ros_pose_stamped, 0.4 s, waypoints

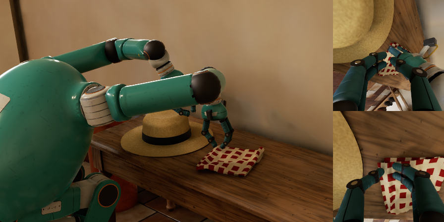R 529 -343 486, 5 -9 -99, 33 -94 10, 17, tips 0 -18 146, 12 16 146, -12 16 146. L 486 -253 601, 24 -38 -89, 65 -62 44, 6, tips 0 12 146, 12 -11 147, -12 -11 147. Camera -741 -1545 1243, 62 71 -34, 73 -68 -8
right_pose: {position: {x: 0.5293, y: -0.3430, z: 0.4863}, orientation: {x: 0.984, y: 0.170, z: 0.015, w: 0.050}}
right_gripper: {position: 0.0166}
right_thumb: {thumb_x: 0.0000, thumb_y: -0.0176, thumb_z: 0.1456}
right_index: {index_x: 0.0115, index_y: 0.0162, index_z: 0.1463}
right_middle: {middle_x: -0.0115, middle_y: 0.0159, middle_z: 0.1463}
left_pose: {position: {x: 0.4860, y: -0.2527, z: 0.6011}, orientation: {x: 0.899, y: 0.371, z: 0.039, w: 0.229}}
left_gripper: {position: 0.0060}
left_thumb: {thumb_x: 0.0000, thumb_y: 0.0119, thumb_z: 0.1455}
left_index: {index_x: 0.0115, index_y: -0.0114, index_z: 0.1467}
left_middle: {middle_x: -0.0115, middle_y: -0.0109, middle_z: 0.1466}

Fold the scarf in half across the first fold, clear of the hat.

right_pose: {position: {x: 0.5292, y: -0.3428, z: 0.4806}, orientation: {x: 0.984, y: 0.170, z: 0.015, w: 0.050}}
right_gripper: {position: 0.0169}
right_thumb: {thumb_x: 0.0000, thumb_y: -0.0175, thumb_z: 0.1450}
right_index: {index_x: 0.0115, index_y: 0.0166, index_z: 0.1464}
right_middle: {middle_x: -0.0115, middle_y: 0.0163, middle_z: 0.1464}
left_pose: {position: {x: 0.4859, y: -0.2529, z: 0.6011}, orientation: {x: 0.899, y: 0.371, z: 0.039, w: 0.229}}
left_gripper: {position: 0.0062}
left_thumb: {thumb_x: 0.0000, thumb_y: 0.0120, thumb_z: 0.1452}
left_index: {index_x: 0.0115, index_y: -0.0117, index_z: 0.1474}
left_middle: {middle_x: -0.0115, middle_y: -0.0113, middle_z: 0.1461}
